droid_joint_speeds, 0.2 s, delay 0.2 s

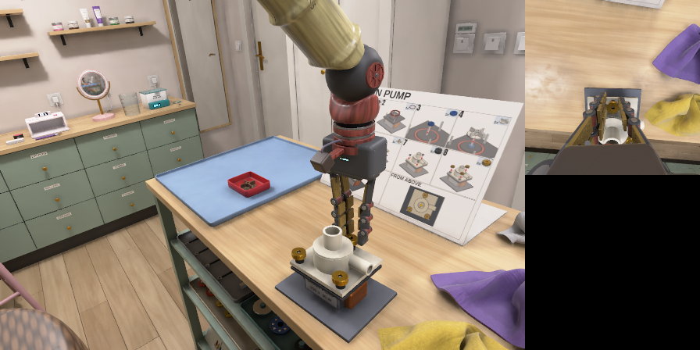R joints 7 21 30 85 0 43 -12, 631 -68 102, 1 0 -100, 9 -100 0, 23. Torso joints 255. Camera 209 -385 466, 54 73 -42, 77 -63 -11

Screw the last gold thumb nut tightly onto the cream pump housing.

[0.01, -0.01, 0.00, 0.00, -0.02, 0.01, 1.39, 0.72, 0.000]
